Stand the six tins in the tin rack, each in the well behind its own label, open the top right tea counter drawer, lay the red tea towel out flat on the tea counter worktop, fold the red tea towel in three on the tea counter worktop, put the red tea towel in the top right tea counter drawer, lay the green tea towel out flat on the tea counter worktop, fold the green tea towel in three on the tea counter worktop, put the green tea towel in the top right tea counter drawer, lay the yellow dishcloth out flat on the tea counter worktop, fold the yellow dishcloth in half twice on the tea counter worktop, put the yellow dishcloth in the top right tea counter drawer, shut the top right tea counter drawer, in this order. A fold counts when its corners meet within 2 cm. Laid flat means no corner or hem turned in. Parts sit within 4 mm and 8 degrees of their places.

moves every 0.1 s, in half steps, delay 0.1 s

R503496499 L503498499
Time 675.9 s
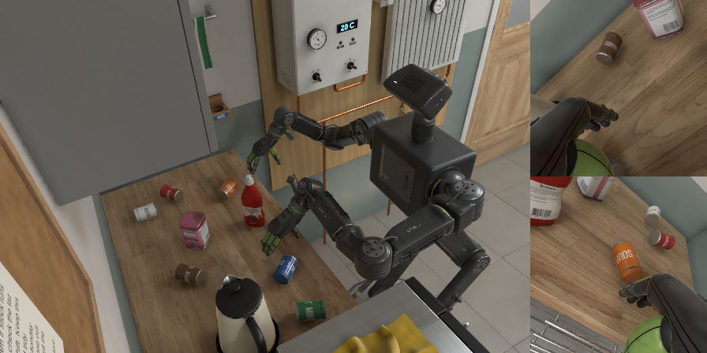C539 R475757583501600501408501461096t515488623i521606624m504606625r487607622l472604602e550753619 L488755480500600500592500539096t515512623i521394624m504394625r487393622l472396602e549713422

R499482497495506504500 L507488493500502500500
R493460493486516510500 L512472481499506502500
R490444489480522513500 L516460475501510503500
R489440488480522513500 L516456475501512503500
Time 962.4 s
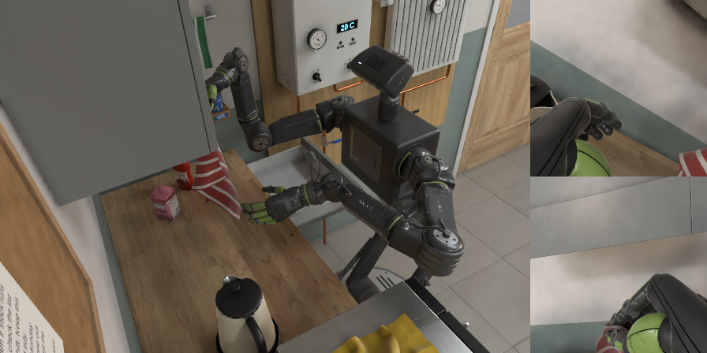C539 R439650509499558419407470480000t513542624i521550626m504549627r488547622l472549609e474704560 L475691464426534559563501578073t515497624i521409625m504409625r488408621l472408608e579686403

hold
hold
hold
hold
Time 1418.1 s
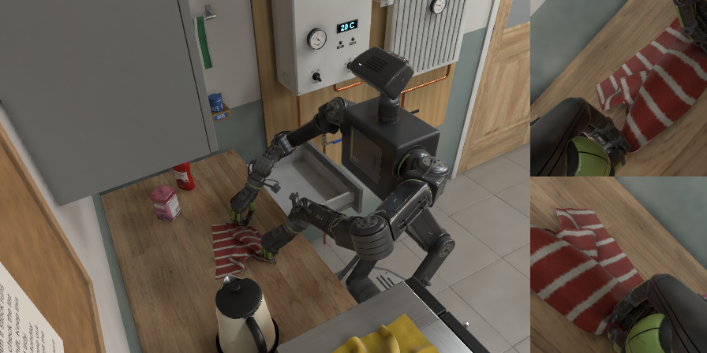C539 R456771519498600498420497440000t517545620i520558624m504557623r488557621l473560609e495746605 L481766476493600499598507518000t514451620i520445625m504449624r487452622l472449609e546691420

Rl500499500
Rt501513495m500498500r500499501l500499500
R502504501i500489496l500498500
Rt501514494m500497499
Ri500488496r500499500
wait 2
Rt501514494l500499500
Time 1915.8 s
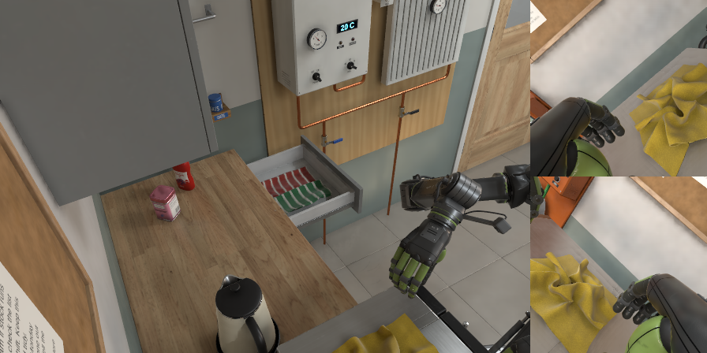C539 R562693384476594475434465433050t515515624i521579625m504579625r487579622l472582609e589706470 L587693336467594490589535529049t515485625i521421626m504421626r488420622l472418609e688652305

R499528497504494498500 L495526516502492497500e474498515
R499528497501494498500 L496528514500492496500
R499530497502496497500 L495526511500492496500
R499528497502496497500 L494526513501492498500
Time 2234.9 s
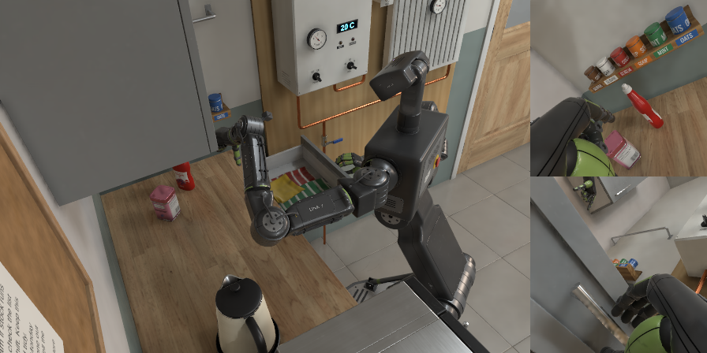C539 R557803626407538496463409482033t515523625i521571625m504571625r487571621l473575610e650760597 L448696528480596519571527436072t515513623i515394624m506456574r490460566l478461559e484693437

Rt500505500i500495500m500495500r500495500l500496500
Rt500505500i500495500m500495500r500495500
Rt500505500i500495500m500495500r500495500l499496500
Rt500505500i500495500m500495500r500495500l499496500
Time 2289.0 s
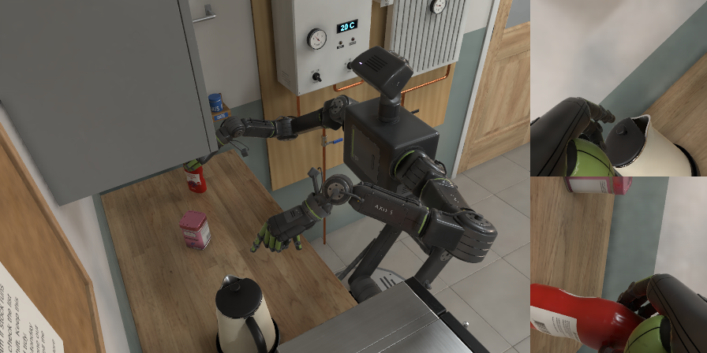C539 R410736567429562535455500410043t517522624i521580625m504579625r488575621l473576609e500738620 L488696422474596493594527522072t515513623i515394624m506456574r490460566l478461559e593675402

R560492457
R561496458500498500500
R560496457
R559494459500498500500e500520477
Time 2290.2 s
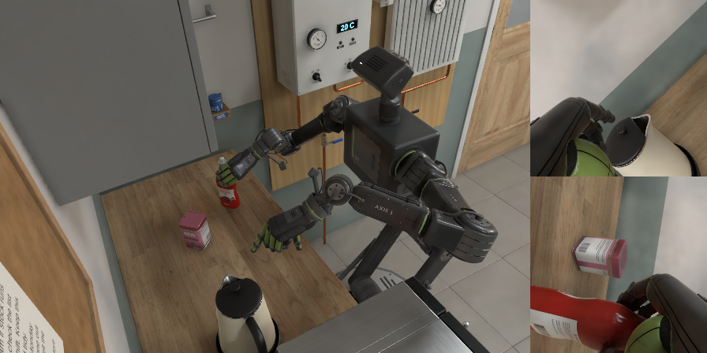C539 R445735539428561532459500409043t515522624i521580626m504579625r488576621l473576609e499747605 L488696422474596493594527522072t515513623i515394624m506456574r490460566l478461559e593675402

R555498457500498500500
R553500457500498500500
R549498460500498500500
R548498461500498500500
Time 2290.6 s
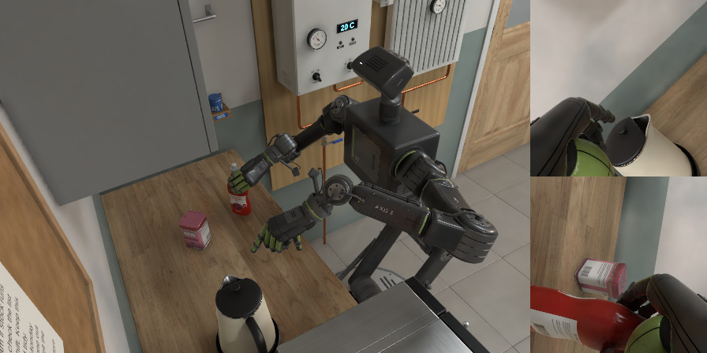C539 R456736530427561531460500408043t515522624i521580625m504579625r488576621l473576609e498750595 L488696422474596493594527522072t515513623i515394624m506456574r490460566l478461559e593675402

R543500465500498500500
R539502468500496500500
R534512472
R526520476
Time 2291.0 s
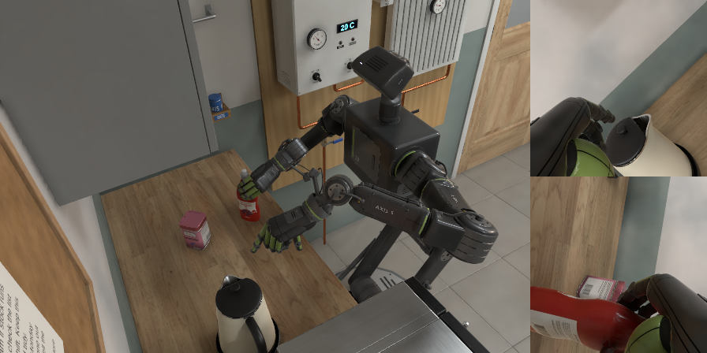C539 R464737522427561530462500407043t515522624i521580625m504579625r487576621l473576609e499752588 L488696422473596493594527522072t515513623i515394624m506456574r490460566l478461559e593675402

R516516489
hold
hold
hold
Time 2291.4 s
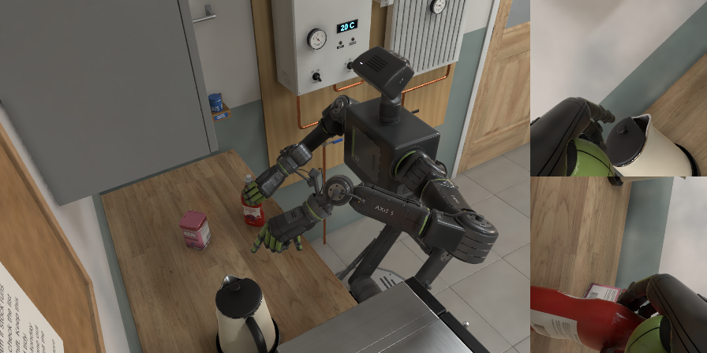C539 R466740520427561530462500407043t515522624i521580625m504579625r487576621l473576609e500754587 L488696422473596493594527522072t515513623i515394624m506456574r490460566l478461559e593675402

hold
R502496501
hold
R502498501
R502500504
R502502504
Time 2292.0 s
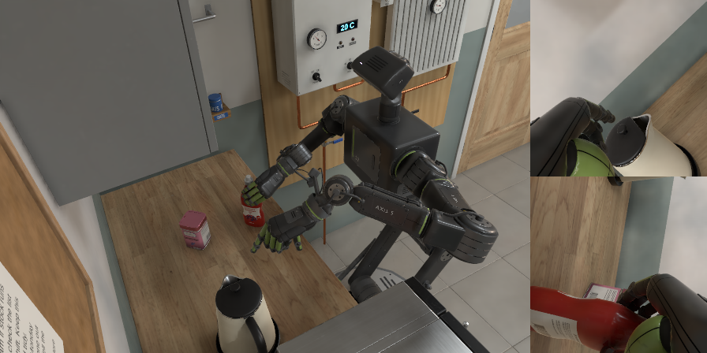C539 R466741520427562530462500407043t515522624i521580625m504579625r487576621l473576609e500754587 L488696422473596493594527522072t515513623i515394624m506456574r490460566l478461559e593675402

R502502504499500502500
R502502501
R502502501
hold
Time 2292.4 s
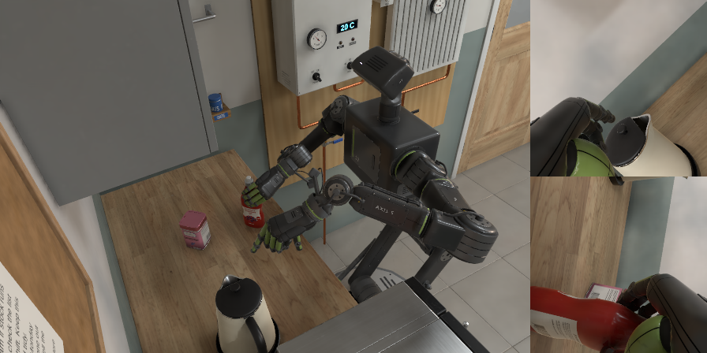C539 R466742520427561530462500407043t515522624i521580625m504579625r487576621l473576609e501754588 L488696422473596493594527522072t515513623i515394624m506456574r490460566l478461559e593675402

R502502504
R502502504
R503496502
hold
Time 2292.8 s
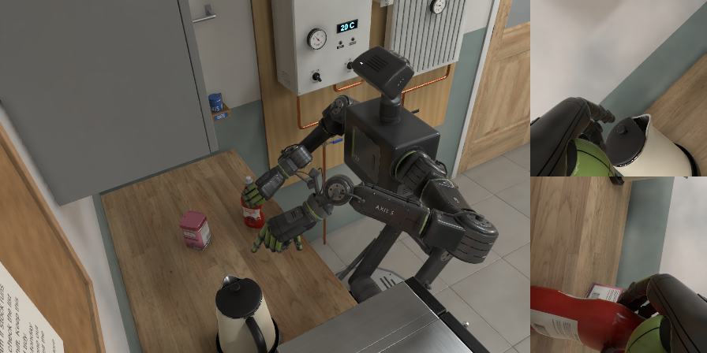C539 R466742520427561529462499407043t514522624i521580625m504579625r487576621l473576609e501754588 L488696422473596493594527522072t515513623i515394624m506456574r490460566l478461559e593675402

hold
R501496503
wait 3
R502498504
hold
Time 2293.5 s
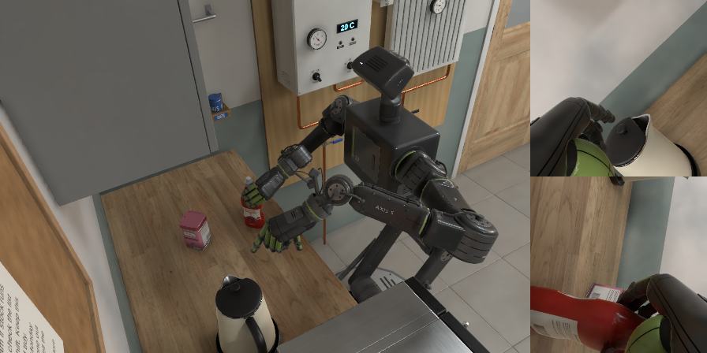C539 R466742520427561530462500407043t514522624i521580625m504579625r487576621l473576609e501754588 L488696422473596493594527522072t515513623i515394624m506456574r490460566l478461559e593675402

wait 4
R501500503t500517496i500489499m500495499r501498500
Rt501500500i500499500m500499500r500499500
Rt500498500i500502500m500502500r500502500l500502500
Rt500497500i500504500m500504500r500505500l500505500
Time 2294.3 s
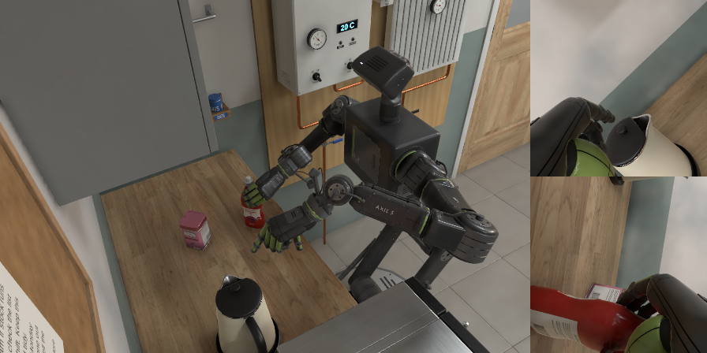C539 R466742520427561530462499407046t515519624i521581626m504580625r487576622l473577609e501754588 L488696422473596493594527522072t515513623i515394624m506456574r490460566l478461559e593675402

Rt500498500i500505500m500505500l500505500
Ri500502500m500502500
Rt500489500i500504500m500504500r500506500l500507500
Rt500490500i500501500m500502500
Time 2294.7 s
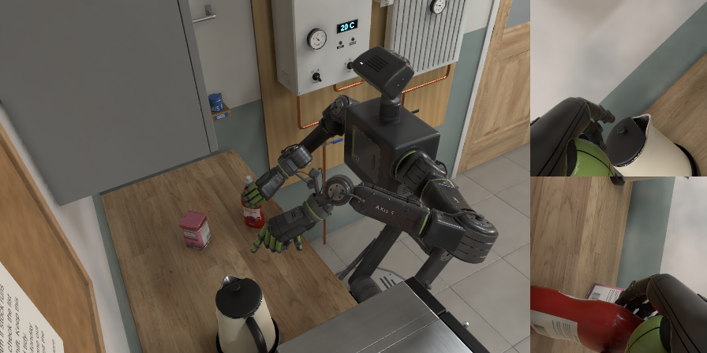C539 R466742520427561530462500407055t514515624i521585626m504584625r488582622l472584610e501754588 L488696422473596493594527522072t515513623i515394624m506456574r490460566l478461559e593675402

Rt500493500
hold
Rt501489500i500510500m500510500r500511500l500507498
Rl500508497
Rl500507497
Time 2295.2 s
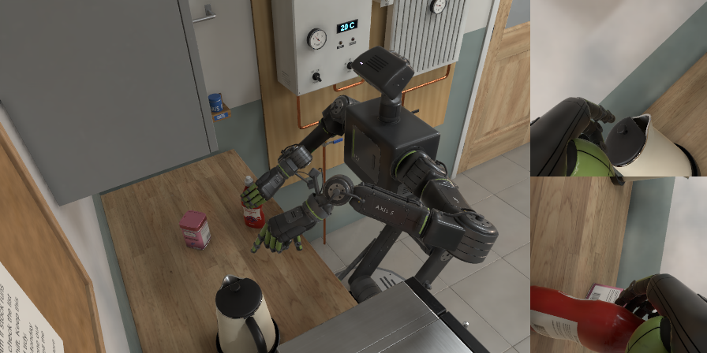C539 R466742520427561530462500407075t515502625i521592626m504591625r487592622l472592608e501754588 L488696422473596493594527522072t515513623i515394624m506456574r490460566l478461559e593675402

Rt500498500
Rt500490498i500510498m500511500r500508500l500507497
hold
Rt500492499i500507499r500507500l500507496
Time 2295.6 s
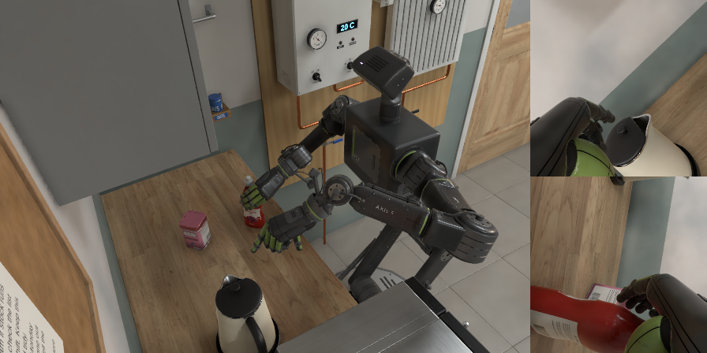C539 R466742520427561530462500407094t515493624i521602625m504602625r487601622l473597606e501754588 L488696422473596493594527522072t515513623i515394624m506456574r490460566l478461559e593675402

Rr500504500l499506497
hold
hold
hold
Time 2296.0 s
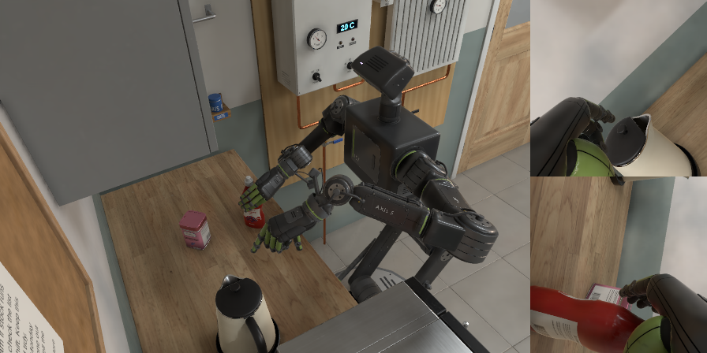C539 R466742520427561530462500407096t515488623i521606624m504606625r487607622l472603603e501754588 L488696422473596493594527522072t515513623i515394624m506456574r490460566l478461559e593675402

hold
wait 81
R501498506 B496504500
B488512500
B478522500
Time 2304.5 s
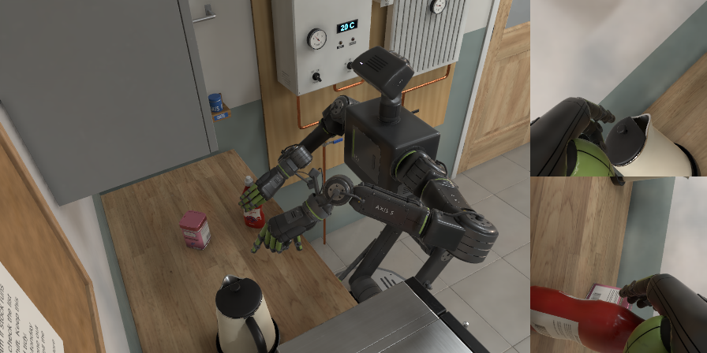C539 R467743520427562529462500407096t515488623i521606624m504606625r487607622l472604602e504754588 L489696421474596493594527522072t515513623i515394624m506456574r490460566l478461559e596675401

R512494496 B468531500
B461538500
B458541500
B459541500
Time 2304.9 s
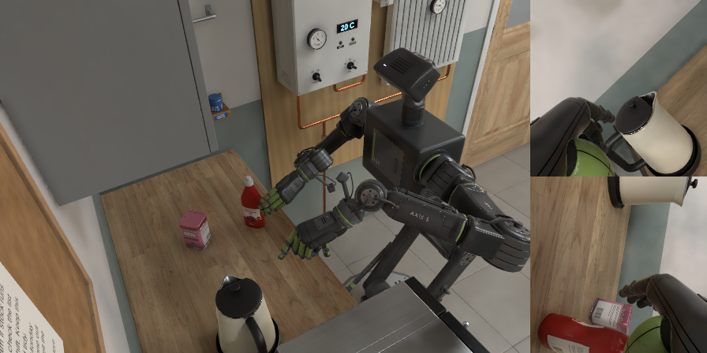C539 R489742511426561529463499407096t515488623i521606624m504606625r487607622l472604602e524755579 L512696412473596493594528522072t515513623i515394624m506456574r490460566l478461559e616675392

B462537499
B469531499
B478522500
B489511500
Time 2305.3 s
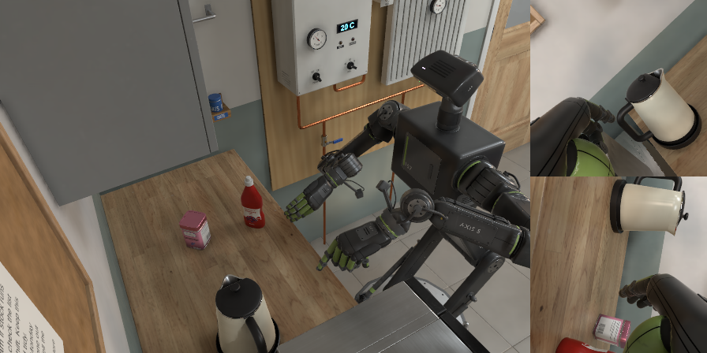C539 R507742503426561530462500407096t515488623i521606624m504606625r487607622l472604602e542754572 L529696404473596494594528522072t515513623i515394624m506456574r490460566l478461559e633674385

hold
hold
hold
hold
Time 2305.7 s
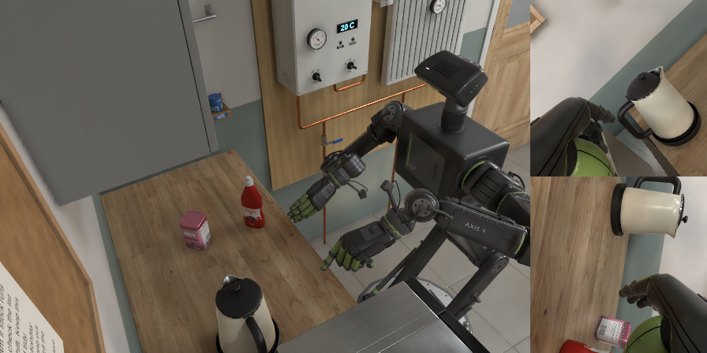C539 R506743504427561530462500407096t515488623i521606624m504606625r487607622l472604602e543754572 L528696405474596493594527521072t515513623i515394624m506456574r490460566l478461559e633674384

hold
hold
hold
hold
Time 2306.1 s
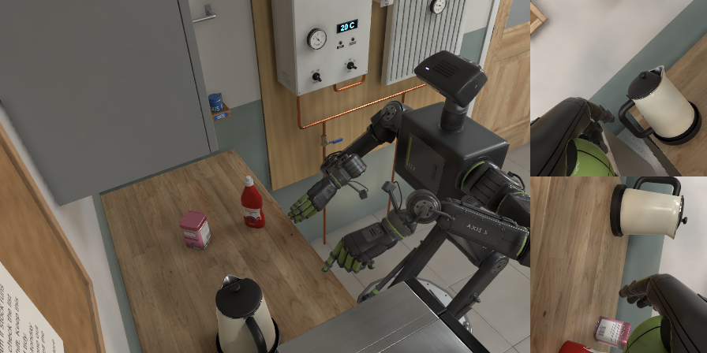C539 R507742503426561530462500407096t515488623i521606624m504606625r487607622l472604602e543755571 L530696404473596494594528522072t515513623i515394624m506456574r490460566l478461559e634675384

hold
hold
hold
hold
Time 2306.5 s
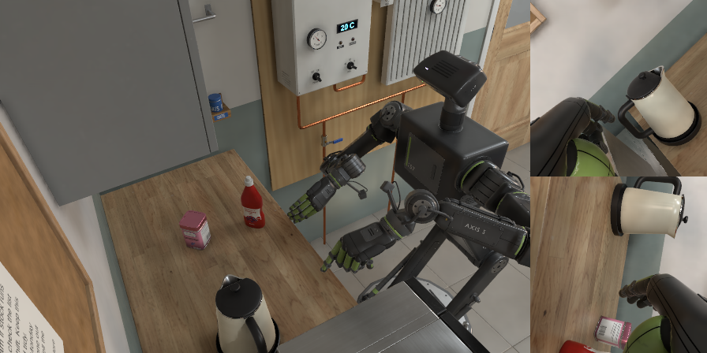C539 R507742503427561530462500407096t515488623i521606624m504606625r487607622l472604602e543755571 L529696404474596493594527522072t515513623i515394624m506456574r490460566l478461559e634675384

hold
hold
R501498503
hold
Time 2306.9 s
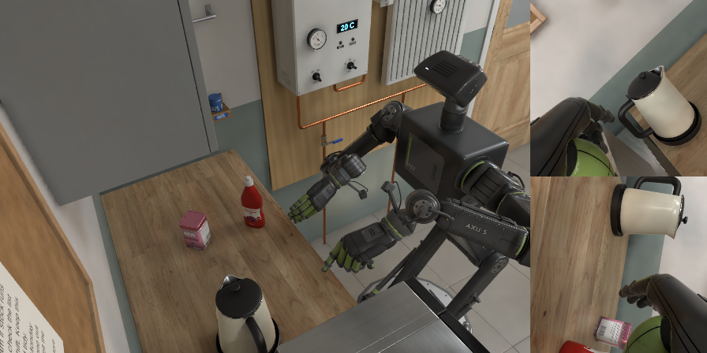C539 R507742503427561530462500407096t515488623i521606624m504606625r487607622l472604602e543754571 L529696404473596493594527522072t515513623i515394624m506456574r490460566l478461559e634675384

hold
hold
hold
hold
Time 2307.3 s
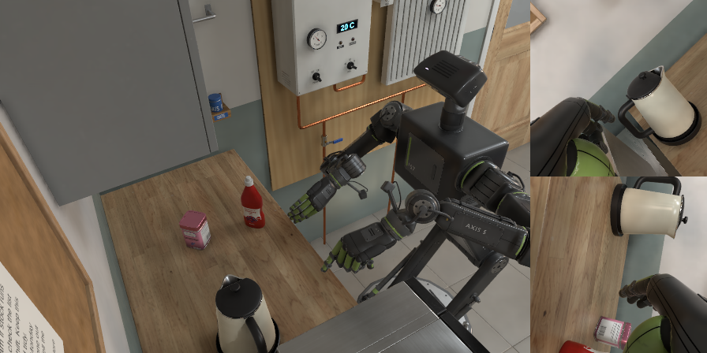C539 R507742503427561530462500407096t515488623i521606624m504606625r487607622l472604602e543754571 L529696404473596493594527522072t515513623i515394624m506456574r490460566l478461559e634675384

hold
hold
hold
hold
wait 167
done
